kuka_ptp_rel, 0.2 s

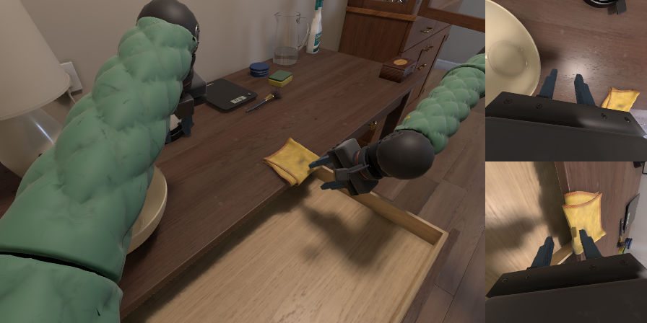R joints 77 34 -94 124 29 -89 3, 711 -22 777, 71 -1 -71, 71 0 71, 50. L joints 83 41 -73 90 74 -90 41, 921 226 921, 26 -3 -97, -10 -100 0, 34. Torso joints 530. Camera 488 441 1228, 56 -52 -64, -69 -72 -2

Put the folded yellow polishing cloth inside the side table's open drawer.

R: PTP_REL {A1 0.26, A2 -0.04, A3 -0.21, A4 -0.70, A5 0.16, A6 0.68, A7 -0.18}
